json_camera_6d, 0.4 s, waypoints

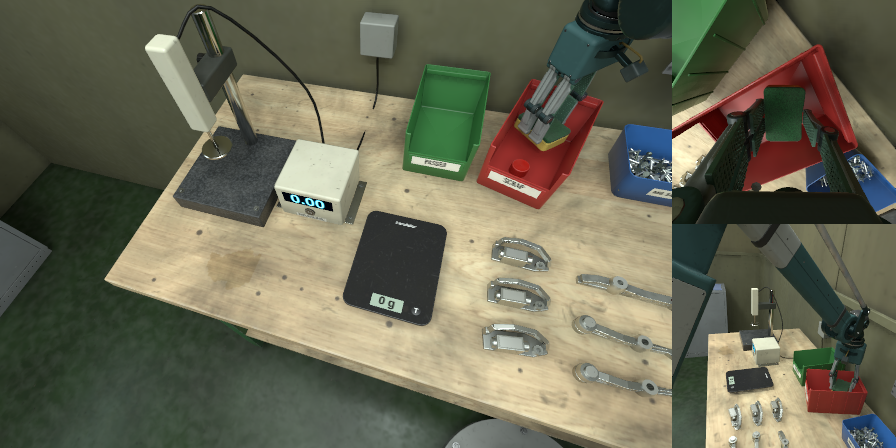R 454 -222 740, 8 51 86, 90 -41 16, 66. Camera 658, -8 -51 -86
{"arm": {"position": [0.454, -0.222, 0.740], "rotation": [-0.431, -0.759, 0.488, 0.899, -0.407, 0.161], "gripper": 0.066}}

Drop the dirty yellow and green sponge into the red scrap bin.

{"arm": {"position": [0.454, -0.229, 0.728], "rotation": [-0.430, -0.759, 0.488, 0.899, -0.407, 0.161], "gripper": 0.072}}
